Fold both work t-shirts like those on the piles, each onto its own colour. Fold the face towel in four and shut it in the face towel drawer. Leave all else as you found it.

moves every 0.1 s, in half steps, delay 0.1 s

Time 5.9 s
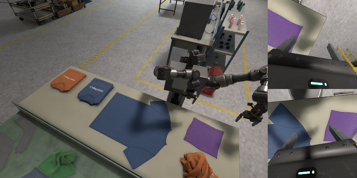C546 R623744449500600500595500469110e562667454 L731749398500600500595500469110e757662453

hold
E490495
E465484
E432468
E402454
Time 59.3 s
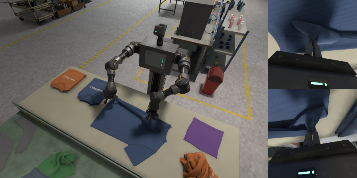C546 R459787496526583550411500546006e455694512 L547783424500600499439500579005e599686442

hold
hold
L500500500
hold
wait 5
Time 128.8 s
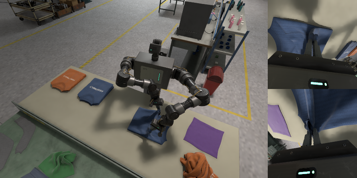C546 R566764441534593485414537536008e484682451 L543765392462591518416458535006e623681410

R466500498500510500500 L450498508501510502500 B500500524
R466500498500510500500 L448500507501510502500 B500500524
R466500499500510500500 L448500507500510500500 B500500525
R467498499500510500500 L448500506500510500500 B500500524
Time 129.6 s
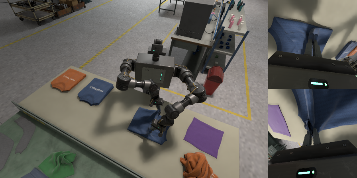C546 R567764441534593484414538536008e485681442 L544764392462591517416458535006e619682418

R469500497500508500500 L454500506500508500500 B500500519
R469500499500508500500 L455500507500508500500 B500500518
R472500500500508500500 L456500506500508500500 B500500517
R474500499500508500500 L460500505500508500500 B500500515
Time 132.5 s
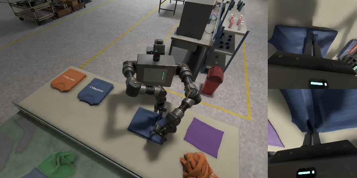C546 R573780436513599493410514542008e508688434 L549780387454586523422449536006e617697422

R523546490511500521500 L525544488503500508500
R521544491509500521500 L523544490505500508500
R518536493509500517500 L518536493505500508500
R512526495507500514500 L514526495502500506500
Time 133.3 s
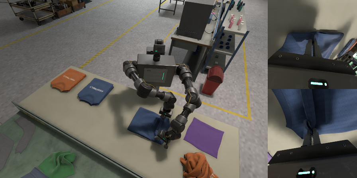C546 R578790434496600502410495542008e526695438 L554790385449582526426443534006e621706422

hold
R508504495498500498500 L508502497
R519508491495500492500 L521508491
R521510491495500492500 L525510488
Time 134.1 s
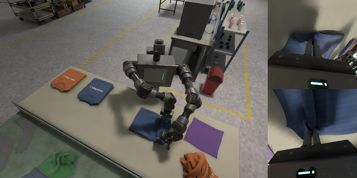C546 R582792432500600500409500542008e526697437 L558791383449582526426443534006e621707422

R502500498500500498505 L502498498500500498503
R506500498498500496509 L504498498500500498511
R506500498498500496500 L506496496498500498500
R506500498498500496508 L504496498498500498508
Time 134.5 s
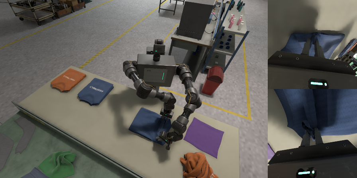C546 R582792432502600499409502542017e525697437 L558791383450583526425444535017e621707422

R508498497498500496500 L504496498498500496500
R508500497498500496500 L504498498
R504500498 L502498498
hold
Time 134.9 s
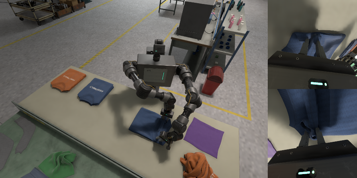C546 R584792431504600498410505542025e525697437 L559791382451584525424445535025e621706422

hold
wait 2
R506500498498500496500 L508500497498500496500
R516500493495500490500 L518500493495500492500
R527500486493500486500 L531500486493500486500
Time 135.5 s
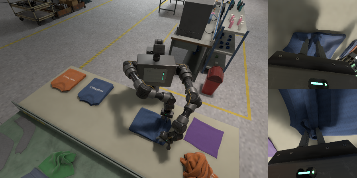C546 R586791430508600496410509542025e524697437 L561791381454586523422449536025e621705422

R533500482491500483500 L539500481491500483500
R533500482491500485500e496502498 L539500479488500475500
R525498488493500486508 L533496482486500471508
R514486495 L519488489484500469500e468468504
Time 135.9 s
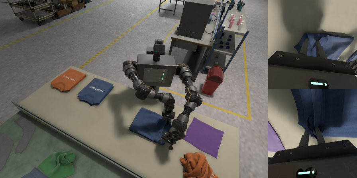C546 R591791427518598491411520541025e523698436 L569790377469594515415466540033e618700422

R504476502500500498520 L510476495484500469514e464466506
R498464504 L500468500486500471500e462468506
R496460504502500504508 L494462502486500475505e462468508
R494466504 L492470505491500481500e470478506
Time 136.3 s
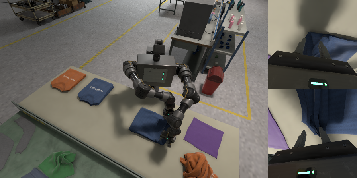C546 R591785427517598491411519542050e523694437 L569785377485599507411484542050e612693423

R496476506502500504500 L492478507493500486500
L494488504497500492500
R500496502
hold
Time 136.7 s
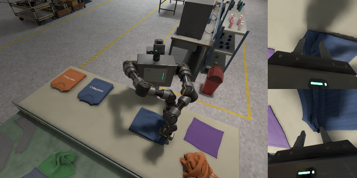C546 R591782428515598492411517542050e523691437 L568782378492600504410491542050e608691424

hold
L500500500
R494500502500500502494 L494500504498500498494
R484500505500500504500 L483502511498500496500
R471502512502500506482 L467502518495500492485
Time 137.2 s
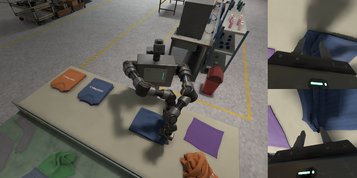C546 R590782428515599492411516542050e523691437 L567782378493600503410492542044e607691424

R457504517505500508500 L452502527495500488500
R449506519507500510488 L440506532493500486488
R445508520507500512500 L438510534493500486500
R457510519505500510500 L452512527495500490500
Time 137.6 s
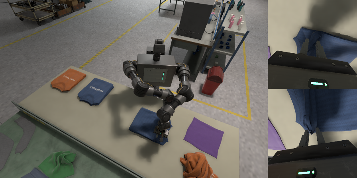C546 R580783432508600496410509542020e518691436 L556783384502600499410502542020e596691427

R477506510 L475506514498500494500e463490514
L494502502e481472513
Le489470511
R500512502500500500503 L500512502500500500503
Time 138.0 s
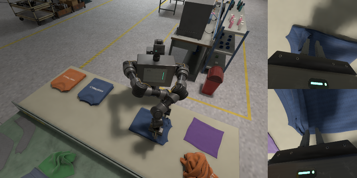C546 R577784433506600497410507542020e517691435 L553784386504600498410505542020e591687429

R494538502500500502500 L494536504
R492552503 L492552503498500498500
R496550500500500500495 L494550500498500498495
R500532502 L498534500
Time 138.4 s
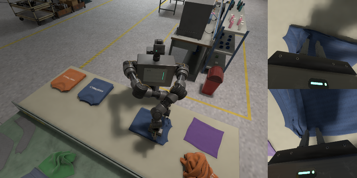C546 R576791434505600497410506542023e517697435 L552791387505600497410506542023e588693429

R500514502500500500493 L500516502500500500493
L500504502500500500491
hold
L500504500500500502509
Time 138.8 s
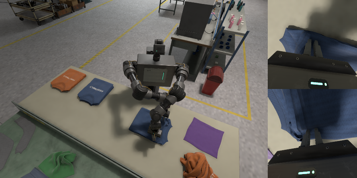C546 R576794434505600497410506542016e518698434 L552794387506600497410506542009e588695429

hold
R502502500
R502502500500500500505
hold
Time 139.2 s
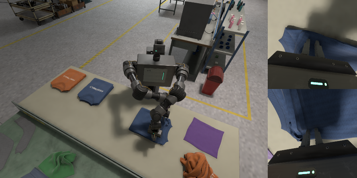C546 R576794434505600497410506542019e518698435 L551794387505600496410506542017e588694429

hold
R500502500500500500496
hold
R500502500500500500509 L502504500502500500512
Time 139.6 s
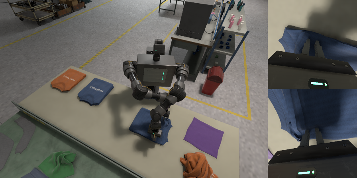C546 R576794434505600497410506542017e518698435 L551794387505600496410506542017e588694429

R504502498 L506504500
R510502493502500500524 L510502497502500500518
R512502493 L514502495
R514502493500500500512 L516502495500500500512e516510493
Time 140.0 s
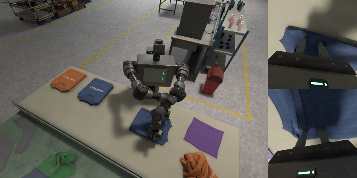C546 R578794433505600498410505542041e519699435 L553794386505600497410505542041e589694428

R514502493500500502500 L516502495500500502500
R514502493500500502512 L514504495502500502511
R514502493500500502500 L516502493502500502500
R512502493500500502511 L514502493502500502512e518512493
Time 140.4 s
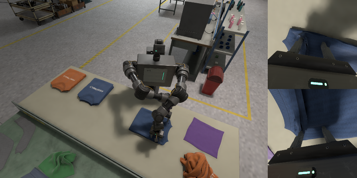C546 R580794432504600498409504542064e522699436 L556794385503600498409504542064e593695427

R514502493 L514502493e518512493
R514502493500500500512 L514502495502500500512e512510495
R514502493500500500500 L516502493500500500500e516502495
R512502493500500502512 L514502495500500500511e516502495
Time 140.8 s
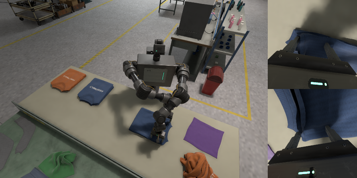C546 R583794431503600498409503542087e526699437 L558794384502600498409503542087e596697426

R514502493 L514500493500500500500
R514502493500500502511 L514502493502500502512
R514502493 L516502493
R512502493 L514502495
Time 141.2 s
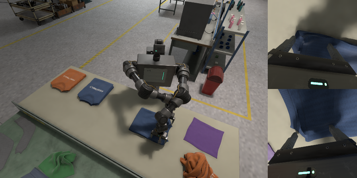C546 R586794430501600499409502542110e530699439 L561794382501600499409501542110e599697425

R508502495
hold
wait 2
R502498498500500498488 L500498498500502500488
R500476498500502498500 L498476498500502502500
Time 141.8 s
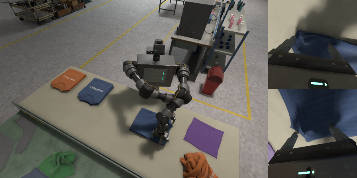C546 R586794429501600499409501542110e531699439 L562794382501600499409501542110e599697425

R498456496500504496500 L496454498502504502500
R496462498498504496500 L494460498e500462506
R498482500 L494482502500502502500e489462509
L498498502e487466509
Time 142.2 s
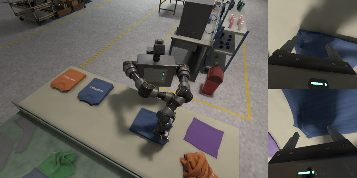C546 R586788429503600498410504544098e528695438 L561788382500600500410500544098e599691426

Le485472509
R500500500500500500479 L500498498500500500478e483474511
R496496498502502502500e500490502 L498494498502502502500
R494490494502504502500e500486502 L494488494502504504500
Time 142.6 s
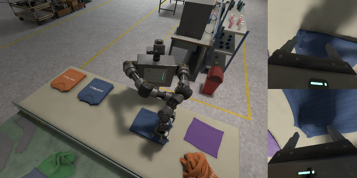C546 R586788429503600498410504544098e528695438 L561788382499600500410500545095e596686428

R496492494e502480504 L494492496502504504500
Re504476506
R498498500500500500478e511472509 L500500498500500502479
R496498496500502502500e513478509 L498500496500500502500
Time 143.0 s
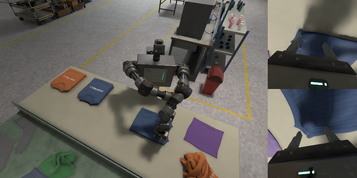C546 R585787428502600499411502546070e529690440 L560786381498600501411497546069e596686428

R494496494502504504500e510492505 L496498494500502504500
R496498494502502504500
L498500498
hold
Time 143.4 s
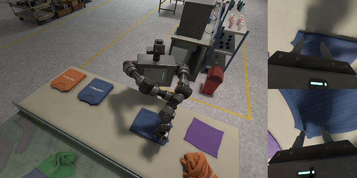C546 R584786427500600500412500547055e530689440 L560786380496600502412495547055e597686427

hold
hold
B500500505
B500500516
B500500527
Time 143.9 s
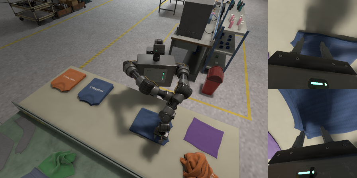C546 R585786427500600500411500546055e532689440 L561786380496600501411495546055e599686428

R504500500 L504500500 B500500529
B500500517
L498500500
R494498500
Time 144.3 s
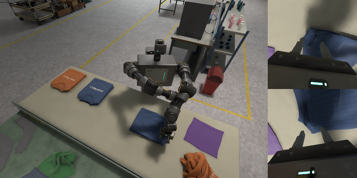C546 R593786429500600500408500540055e538689439 L572786381495600501409495540055e605686430

hold
hold
hold
hold
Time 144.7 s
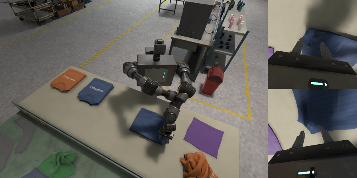C546 R592786429500600500409500541055e537689439 L571786381495600501409495541055e604686430

hold
hold
B504500501
B514500504
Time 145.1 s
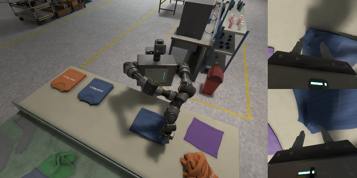C546 R592786429500600500409500541055e537689438 L570786380496600501409495541055e604686430

B526500508
B530500509
B522500506
hold
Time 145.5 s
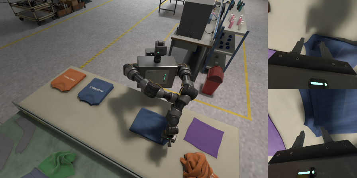C546 R595787417500600501408500539055e540689427 L574788368495600502408495539055e607686420

hold
hold
hold
hold
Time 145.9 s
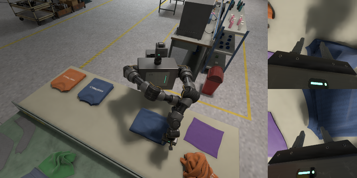C546 R595785420500600499408500538055e540689427 L574785371495600501408496539055e607686420

hold
hold
hold
hold
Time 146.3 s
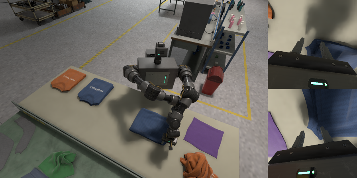C546 R595786418500600500408500539055e540689427 L574787369495600501408495539055e607686420

hold
hold
R496508508504502502503 L494510506502502502503
R491514524508502506497 L489516520504504506497e518512495
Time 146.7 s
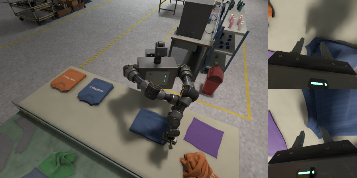C546 R595787419500600501408499539055e540689427 L574787370495600501408495539055e607686420

R489516534510504506500e504522498 L485518528504504508500e524522491
R489516534508504506492e502530496 L485516526504504508493e524524491
R489516530508504506500e500536494 L483516524506504508500e524524493
R489516526510504506500e504534500 L483516524506504506500e520524493
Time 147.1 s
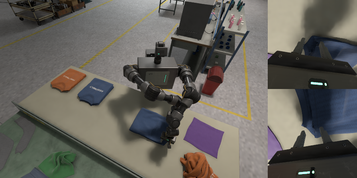C546 R593789425496600506409494541050e540694426 L571790375490599504410489541050e612691419

R493510518e504522500 L490510516502502504500e512514496
R498504510502500502500
hold
hold
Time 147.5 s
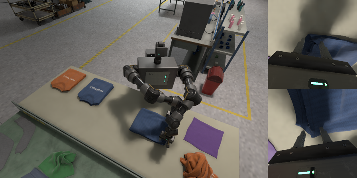C546 R592791428493599510410490542050e540697426 L569792377488599506410486542050e613692418

hold
R496510500500500500505 L498510506502500500504
R494518504 L498518512500500500508
R492524504 L496524516500500500500e508522496
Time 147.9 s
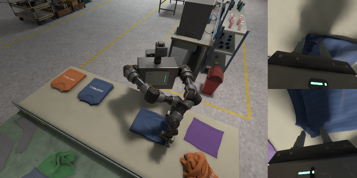C546 R591792428493599509410490542051e540698426 L569793378488599506410486542057e614693418

R492522504 L496522512e508524496
R496514502 L496516508
R498506500500500500497 L498506504
R498504500
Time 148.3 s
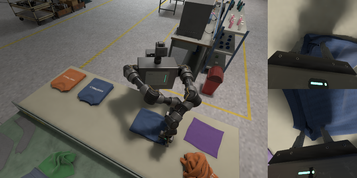C546 R590796428493599509410490542055e539700425 L569796380488599506410487542058e615696417

hold
hold
hold
hold
R498504500500500500495 L498506502502500500490
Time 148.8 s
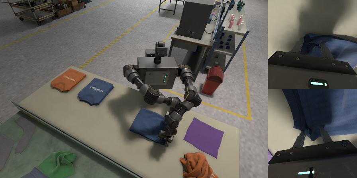C546 R590796429493599509410489542052e539700425 L569796380488599506410487542058e615696417

R498504502500500500490 L496506504502500500490
R496504502 L494506506500500502490
R496504502500500498490 L494506506500500502490
L496506504500500500490
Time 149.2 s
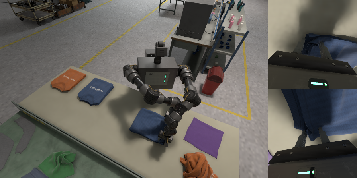C546 R589795429492599509410489542033e539700425 L568796381488599506410486542047e615696417

R498504500500500498496 L494506502502500500490
R496504502 L496506502502500500490
R496506502500500500493 L496506502500500500490
R496506502 L498506504500500498495
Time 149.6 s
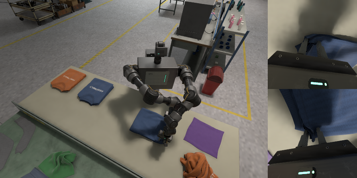C546 R588795429493599509410489542023e538700424 L567796381487599506410486542028e614696418

R496506502500500500493 L498506504500500498490
R496506504 L496506504
R496508504502500498492 L496506502500500500491
R496508502 L494506502500502500491
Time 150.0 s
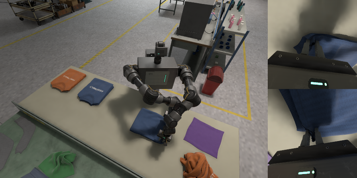C546 R588795430492599509410489542013e537700424 L566795382488599506410486542013e614696418

R496508502502500500494 L494508502500502500496
R496506502500500500500 L492508504
R494506504 L494506504
R494506504 L494506504
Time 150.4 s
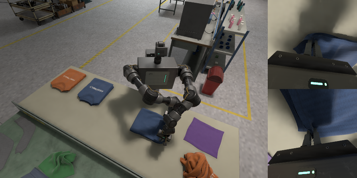C546 R587795430493599509410490542009e536700424 L565795382487599505411486542008e613696418

R494508502 L494506504
R494508502
hold
hold
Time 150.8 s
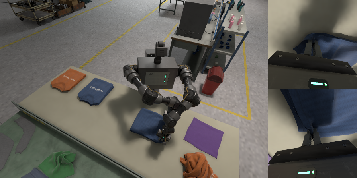C546 R586795431493599509410490542009e536700423 L564795383487599505411486542008e613696418

R498506500
hold
R496500500 L498500502502500500500
R494490500498500498500 L498490502504500502500
R492474502496500494500 L496476502504500506500
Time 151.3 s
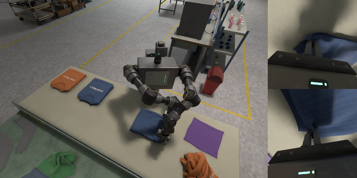C546 R585794431494599508410491542009e535699423 L564794383486599507411485542007e613695418

R490456504494500492500 L494460504506500508500
R486446506492500490500 L492448506506500510500
R484444508492498492500 L490444506506498510500
R480446509492496492500 L490448506506496510500
